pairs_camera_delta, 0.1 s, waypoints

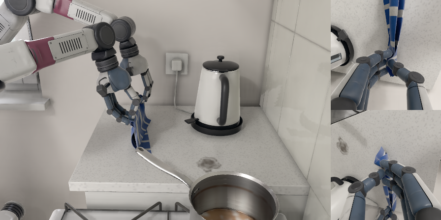R -110 18 902, 29 89 35, -95 22 22, 0, tips 0 -11 145, 23 -3 145, 0 6 148, -23 -3 145. L -76 -44 1069, 24 90 37, -96 17 20, 0, tips 0 13 145, 23 3 145, 0 -5 148, -23 -1 146. Camera 1416, 0 -91 -41

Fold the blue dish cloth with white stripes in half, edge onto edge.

R: position x=-2 y=+1 z=+1 rotation rx=+0.5 ry=-0.2 rz=+0.5 thumb thumb_x=+0 thumb_y=+5 thumb_z=-3 index index_x=+0 index_y=+1 index_z=-1 middle middle_x=+0 middle_y=-7 middle_z=-3 ring ring_x=+0 ring_y=+0 ring_z=+0 | L: position x=-2 y=+0 z=+2 rotation rx=+0.2 ry=-0.2 rz=+0.3 grip=+1 thumb thumb_x=+0 thumb_y=-6 thumb_z=-2 index index_x=+0 index_y=+0 index_z=+0 middle middle_x=+0 middle_y=+8 middle_z=-3 ring ring_x=+0 ring_y=-1 ring_z=+1
